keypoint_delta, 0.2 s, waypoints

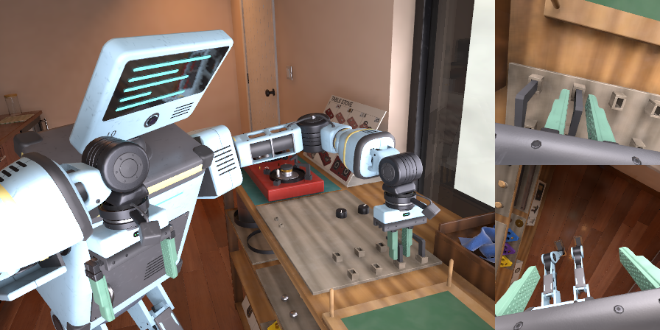R -195 369 502, 0 100 0, -63 0 -78, 110. L 324 534 802, 2 100 -8, -97 0 -25, 24. Base. Camera 1479, -3 33 94, 100 8 0

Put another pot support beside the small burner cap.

R500500500 L500502500 B500500500
